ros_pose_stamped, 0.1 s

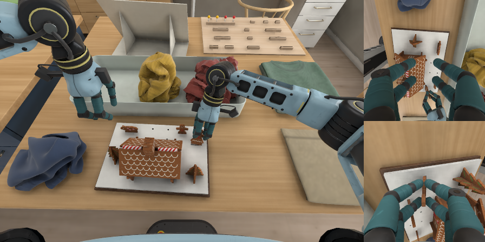R 425 -63 66, -32 19 -93, -94 6 33, 0, tips 19 -9 131, 19 8 131, -19 8 130, -19 -8 130. L 400 201 240, 0 0 -100, 100 0 0, 29, tips 19 23 131, 19 -22 130, -19 -23 131, -19 23 131. Base. Head 0 55. Camera 126 1 579, 57 0 -82, 0 -100 0
right_pose: {position: {x: 0.4249, y: -0.0634, z: 0.0665}, orientation: {x: 0.660, y: -0.727, z: -0.181, w: 0.052}}
right_gripper: {position: 0.0002}
right_thumb: {thumb_x: 0.0187, thumb_y: -0.0088, thumb_z: 0.1311}
right_index: {index_x: 0.0186, index_y: 0.0077, index_z: 0.1313}
right_middle: {middle_x: -0.0186, middle_y: 0.0080, middle_z: 0.1304}
right_ring: {ring_x: -0.0186, ring_y: -0.0085, ring_z: 0.1304}
left_pose: {position: {x: 0.4002, y: 0.2013, z: 0.2405}, orientation: {x: 0.709, y: 0.706, z: -0.003, w: 0.000}}
left_gripper: {position: 0.0287}
left_thumb: {thumb_x: 0.0186, thumb_y: 0.0226, thumb_z: 0.1308}
left_index: {index_x: 0.0186, index_y: -0.0223, index_z: 0.1304}
left_middle: {middle_x: -0.0186, middle_y: -0.0229, middle_z: 0.1306}
left_ring: {ring_x: -0.0186, ring_y: 0.0226, ring_z: 0.1308}
base: {forward: 0.0000, left: 0.0000, turn_left: 0.000}
head: {pan: 0.001, tilt: 0.961}

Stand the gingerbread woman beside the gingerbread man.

right_pose: {position: {x: 0.4201, y: -0.0640, z: 0.0657}, orientation: {x: 0.669, y: -0.730, z: -0.137, w: 0.011}}
right_gripper: {position: 0.0000}
right_thumb: {thumb_x: 0.0187, thumb_y: 0.0041, thumb_z: 0.1252}
right_index: {index_x: 0.0186, index_y: -0.0119, index_z: 0.1207}
right_middle: {middle_x: -0.0186, middle_y: -0.0098, middle_z: 0.1206}
right_ring: {ring_x: -0.0186, ring_y: 0.0095, ring_z: 0.1205}
left_pose: {position: {x: 0.4002, y: 0.2012, z: 0.2405}, orientation: {x: 0.709, y: 0.706, z: -0.003, w: 0.000}}
left_gripper: {position: 0.0292}
left_thumb: {thumb_x: 0.0186, thumb_y: 0.0227, thumb_z: 0.1309}
left_index: {index_x: 0.0186, index_y: -0.0225, index_z: 0.1302}
left_middle: {middle_x: -0.0186, middle_y: -0.0229, middle_z: 0.1305}
left_ring: {ring_x: -0.0186, ring_y: 0.0231, ring_z: 0.1308}
base: {forward: 0.0000, left: 0.0002, turn_left: 0.000}
